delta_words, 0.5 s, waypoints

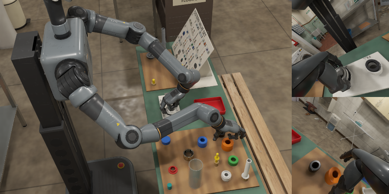R 283 1231 948, 0 100 0, 99 0 13, 96, tips 17 -13 122, 29 106 124, 6 107 124, -13 40 67. L 33 1265 1178, 0 100 1, 93 0 36, 49, tips 25 -15 124, 26 -79 124, 6 -83 125, -14 -42 57. Base. Camera 1310, -5 70 71, 100 8 0

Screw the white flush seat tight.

R right 1 down 1 tipaway 0t500500500i500500500m500500500r500500500 L right 2 near 5 cw 1 open 24t493516500i501485500m500488500r500501505 B500500499
